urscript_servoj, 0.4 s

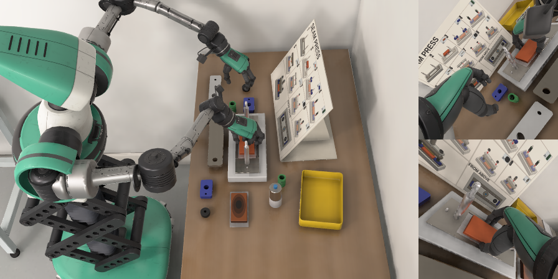R joints 101 0 -105 73 -123 68 -95, 585 114 850, 1 0 -100, 100 -1 1, 47, tips 14 15 124, 24 76 125, 6 77 125, -10 43 56, -22 42 51. L joints -36 111 37 104 97 -40 7, 554 317 922, 0 0 -100, -93 37 0, 56, tips 15 -11 124, 24 -83 126, 7 -82 126, -10 -41 66, -21 -39 59. Torso joints 205. Base. Camera 627 -962 2227, -10 61 -78, 99 5 -9
servoj([1.7696, 0.0079, -1.8314, 1.2810, -2.1444, 1.1946, -1.6661]) # right
rq_move(131) # right
set_thumb([0.014, 0.015, 0.124]) # right
set_index([0.024, 0.076, 0.125]) # right
set_middle([0.006, 0.077, 0.125]) # right
set_ring([-0.010, 0.043, 0.056]) # right
set_little([-0.022, 0.042, 0.051]) # right
servoj([-0.6262, 1.9353, 0.6492, 1.8162, 1.6972, -0.6908, 0.1262]) # left
rq_move(105) # left
set_thumb([0.015, -0.011, 0.124]) # left
set_index([0.024, -0.083, 0.126]) # left
set_middle([0.007, -0.082, 0.126]) # left
set_ring([-0.010, -0.041, 0.066]) # left
set_little([-0.021, -0.039, 0.059]) # left
set_torso([0.205])
set_base([0.000, 0.000, 0.0000])

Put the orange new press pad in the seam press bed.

servoj([1.7689, 0.0107, -1.8314, 1.2808, -2.1427, 1.1921, -1.6694]) # right
rq_move(170) # right
set_thumb([0.018, 0.031, 0.122]) # right
set_index([0.023, 0.067, 0.124]) # right
set_middle([0.006, 0.070, 0.124]) # right
set_ring([-0.011, 0.043, 0.056]) # right
servoj([-0.6426, 1.9518, 0.6395, 1.8046, 1.6838, -0.6696, 0.1747]) # left
rq_move(97) # left
set_thumb([0.015, -0.009, 0.124]) # left
set_index([0.024, -0.085, 0.126]) # left
set_middle([0.007, -0.085, 0.126]) # left
set_little([-0.022, -0.039, 0.060]) # left
set_base([0.000, 0.000, -0.0007])
